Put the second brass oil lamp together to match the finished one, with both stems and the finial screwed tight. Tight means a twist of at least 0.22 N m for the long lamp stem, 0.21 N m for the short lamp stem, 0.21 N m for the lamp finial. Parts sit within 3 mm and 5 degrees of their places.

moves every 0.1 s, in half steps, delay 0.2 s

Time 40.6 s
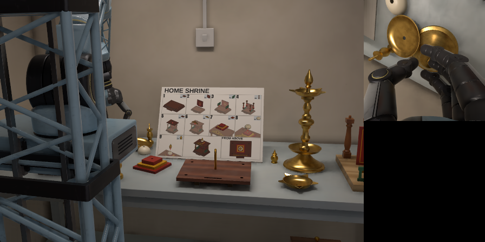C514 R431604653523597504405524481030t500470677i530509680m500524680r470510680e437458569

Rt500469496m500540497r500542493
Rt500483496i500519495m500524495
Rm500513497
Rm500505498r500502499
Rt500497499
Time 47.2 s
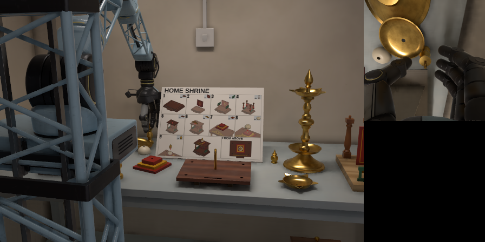C514 R462607662500600500525500597051t500461676i530536678m500536678r470536678e447465573

R500518500
R502508499
hold
hold
hold
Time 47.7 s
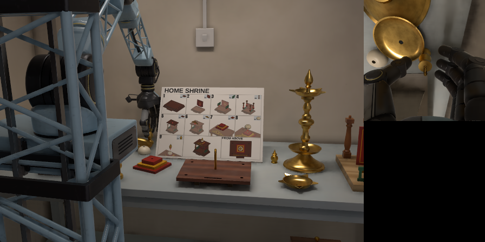C514 R463610662500600500525500597051t500461676i530536678m500536678r470536678e447467574

R501500502t500504500i500497500m500497500r500497500
Rt500505500i500495500m500495500r500495500
R501500502t500505500m500495500
Rt500505500i500495500m500495500r500496500
Rt500505500i500495500m500495500r500496500
Rt500505500i500495500m500495500r500496500
Rt500505500i500495500m500495500r500496500
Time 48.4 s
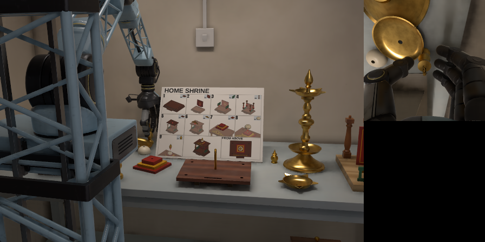C514 R463610662500600500525500597039t500467676i530530678m500530678r470530678e447468574

Rt500505500i500495500m500495500r500496500
Rt500505500i500495500m500495500r500496500
Rt500505500i500495500m500495500r500496500
Rt500505500i500495500m500495500r500496500
Rt500505500i500495500m500495500r500496500
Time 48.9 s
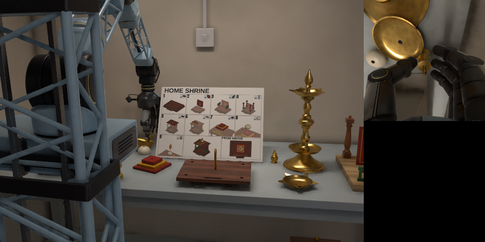C514 R463610662500600500525500597025t500474676i530523678m500522678r470524678e447468574

Rt500505500i500495500m500495500r500496500
Rt500499500i500495500m500501500r500496500
Rt500499500i500495500r500496500
Ri500495500m500500499r500496500
Ri500495500r500496500
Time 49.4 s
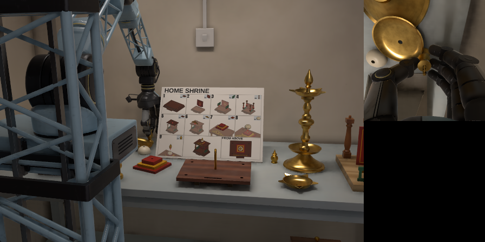C514 R463610662500600500525500597019t500478676i530515678m500520679r470518678e447468574

Ri500495500r500496500
Ri500495500r500496500
Rr500496500
Rr500496500
Rr500495500
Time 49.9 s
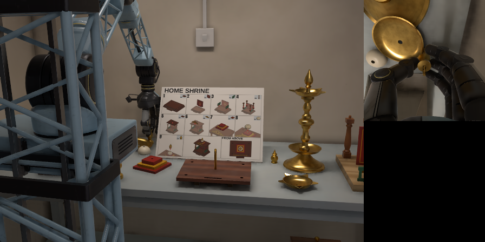C514 R463610662500600500525500597020t500477676i530508678m500520678r470513678e447468574

Rt500501500r500501500
R504498503t500505498i500498499m500498499r500500499
R505496504t500510496i500496498m500495498r500498498
R506496508t500512495i500494497m500494498r500495498
R507496510i500496498
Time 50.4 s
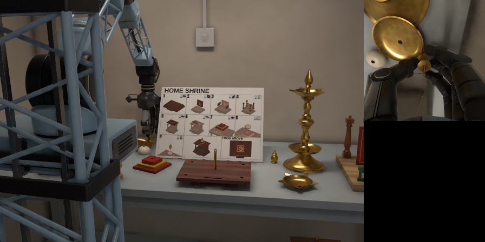C514 R463610662500600500525500597018t500479676i530506678m500520678r470510677e448468575

R507492510t500507498m500492498
R504488507i500499500
R501476506m500490497
R499462503i500499500
R489444492t500507498i500499500r500499500
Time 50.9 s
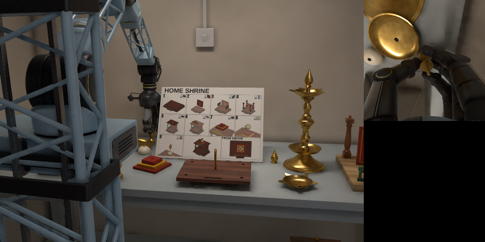C514 R464609665500600500525500597015t500483675i530501675m500521678r470505676e448468575

R480436479m500490497
R469448457i500499500
R467468441i500499500m500489496r500499500
R468484429t500507497m500488496
R472490424i500499500
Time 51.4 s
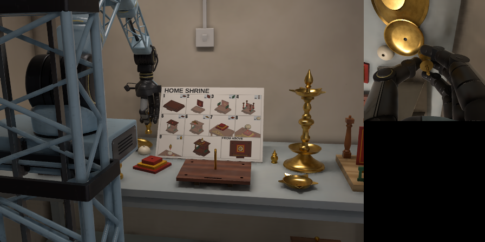C514 R460596659500600500525500597015t500483675i530500676m500521679r470504676e445456567

R477498422
R480502422
R477502422
R477498420
R477498422
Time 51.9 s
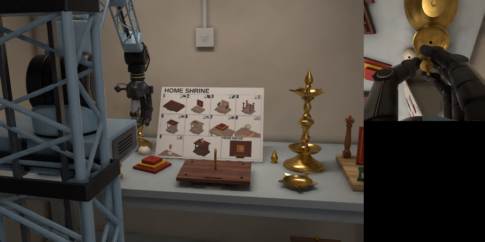C514 R453596639500600501525499597015t500483675i530499676m500521678r470504676e442443557

R477502424
R477514429
R479528434
R486544451
R492552471
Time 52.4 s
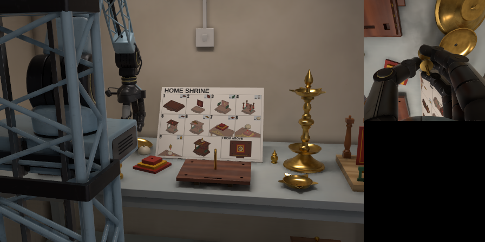C514 R447598620500600501525499597014t500483675i530499675m500521678r470504676e439436550

R496546484
R500532491
R500514496
hold
hold
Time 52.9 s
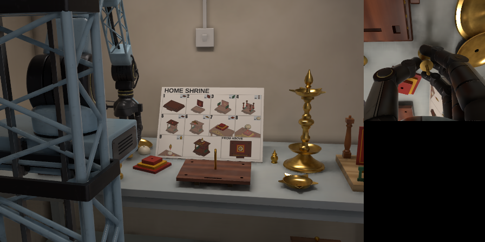C514 R446609613500600500525500597014t500483675i530499675m500521678r470504676e439441555

hold
R498498496505502497500
R497498495512502496500
R496498493512500496500
R500500496508500498500
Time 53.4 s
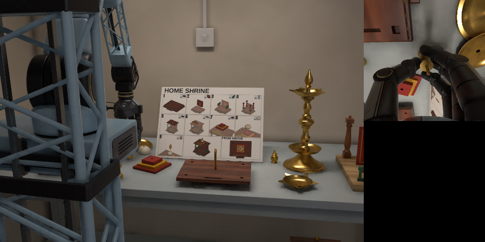C514 R446609613501600502526498597014t500483675i530499675m500521678r470504676e438440554

R502502499506500499500t500506498m500487495
R504504498
R502502499504500498500
R499502498504500498500
hold
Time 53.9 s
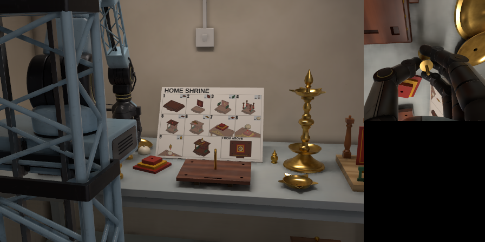C514 R446610612502600508526491596014t500483675i530499675m500520678r470504676e437439553

hold
hold
hold
R500500500t500505498m500490497
Rt500502499m500497499
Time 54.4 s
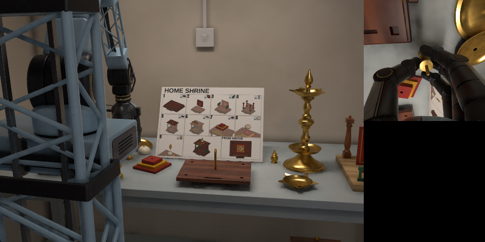C514 R445610612503599510525490596014t500483675i530499675m500520678r470504676e436439553

Rt500499500m500501500
Ri500501500r500501500
Rt500499500i500502500r500502500
Rt500498500m500501500
Rt500496500i500504500m500503500r500504500
Rt500492500i500510501m500507499r500510501
Rt500490500i500518502m500509499r500517502
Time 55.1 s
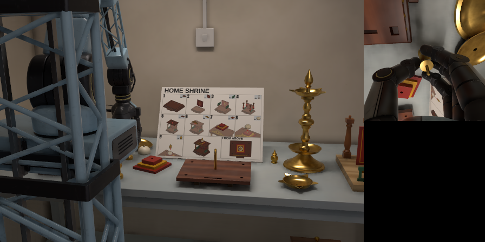C514 R445610612503599510525490596019t500481675i530501675m500523679r470505676e436439553

Rt500488501i500523502m500510500r500519502
Rt500488500i500521501m500510500r500518501
Rt500488500i500519501m500511500r500515501
Rt500490500i500514500m500509500r500512500
Rt500494500i500508500m500505500r500507500
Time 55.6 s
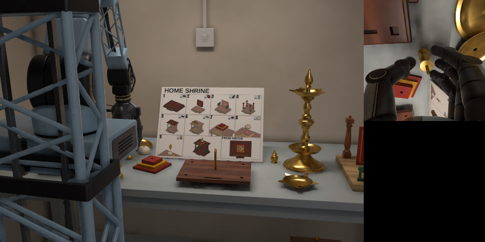C514 R445610612503599510525490596046t500466676i530527677m500536678r470528678e436439553

Rt500498500i500504500m500501500
Rm500499500
Rt500501500m500498500
Rm500497500
Rm500497500
Rm500497500
hold
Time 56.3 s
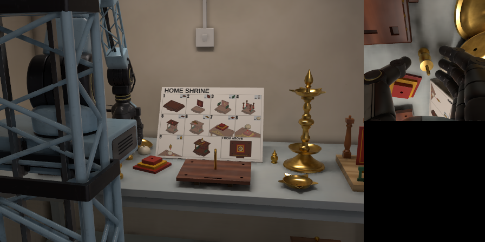C514 R445610612503599510525490596056t500460676i530537678m500539678r470537678e436439553

R500498500t500498500i500503500m500501500r500503500
R500486500t500494500i500506500m500505500r500506500
R502468499498500501500t500491500i500509500m500509500r500509500
R501448502496500502500t500489500i500511500m500511500r500511500
R501440506494500501500t500488500i500511500m500511500r500511500
R503442523492500502500t500488500i500511500m500511500r500511500
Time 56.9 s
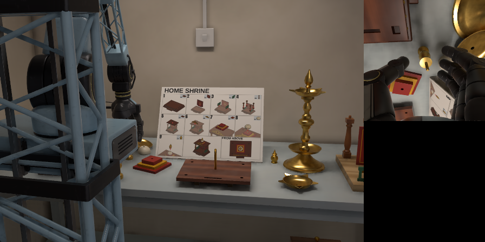C514 R446604612502600509526491596070t500453676i530546678m500546678r470546678e437435549

R508454541490500503500t500488500i500511500m500511500r500511500
R511476557492500502500t500488500i500512500m500512500r500512500
R513494565494500501500t500488500i500512500m500512500r500512500
R511502569496500502500t500487500i500512500m500512500r500512500
R513502568496500502500t500487500i500511500m500511500r500511500
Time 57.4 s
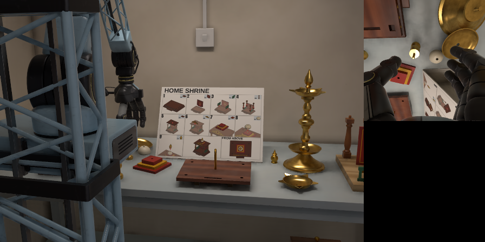C514 R447595623501600502526497597105t500435676i530564678m500564678r470564678e438436550

R514502567t500487500i500511500m500511500r500511500
R513506568498500501500i500510500m500510500r500510500
R513514565t500492500
R512524559t500496500
R509536543
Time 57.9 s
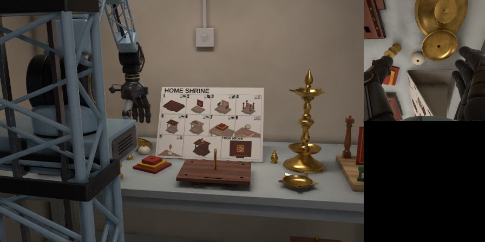C514 R450596641500600499526501597138t500419676i530580678m500580678r470580678e440446560

R506544529
R504540516
R503528510
R501512506
hold
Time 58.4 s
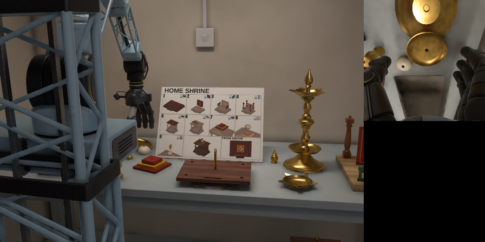C514 R452606648500600499526501597141t500417676i530581678m500581678r470581678e441455567

hold
hold
R500508500501502502500
R500518500502504504500
R503528501504506507500
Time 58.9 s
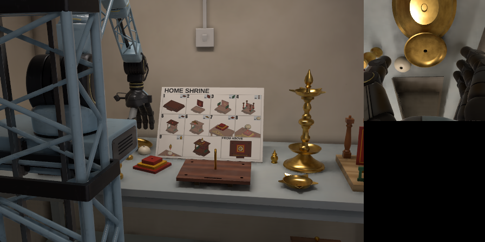C514 R452607649500600500526500597141t500417676i530581678m500581678r470581678e442456568

R503532501504508507500
R503534501504506507500
R500536500503502505500
R500534500
R500528500502500504500
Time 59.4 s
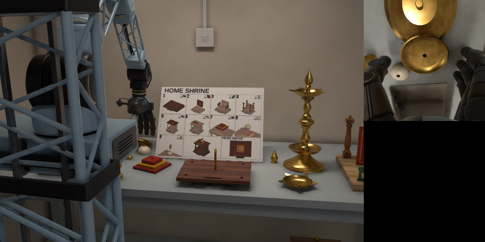C514 R452615649494600502531499595141t500417676i530581678m500581678r470581678e447460570

R500522500
R502516499
R500508500
hold
hold
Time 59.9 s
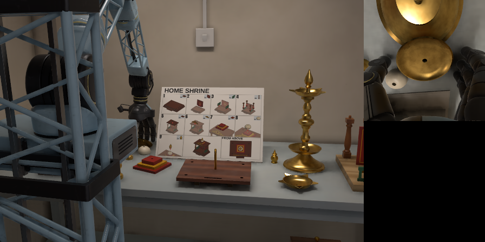C514 R452620649493600503531499595141t500417676i530581678m500581678r470581678e449464572

R502500499t500502500i500498500m500499500r500499500
R502502499t500506500i500495500m500496500r500495500
Rt500505500i500495500
Ri500495500m500496500r500496500
Rt500502500i500495500m500496500r500496500
Ri500495500m500496500r500496500
Rt500502500i500495500m500496500r500496500
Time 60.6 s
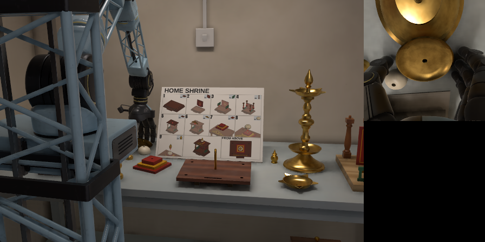C514 R452621649493600503531499595131t500422676i530575678m500576679r470576678e449464572

Rt500503500i500495500m500496500r500496500
Rt500503500i500495500m500496500r500496500
Rt500503500i500495500m500496500r500496500
Rt500503500i500495500m500496500r500495500
Rt500504500i500495500m500496500r500495500
